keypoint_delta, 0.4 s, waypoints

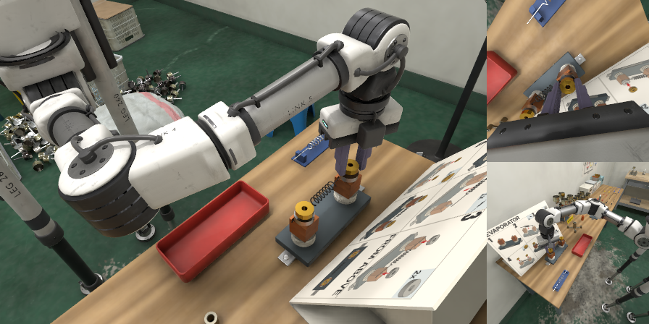R 144 423 406, 0 100 0, 96 0 26, 27. Camera 527, -7 70 71, 99 10 0

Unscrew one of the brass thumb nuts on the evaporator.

R499500500533500478472499523
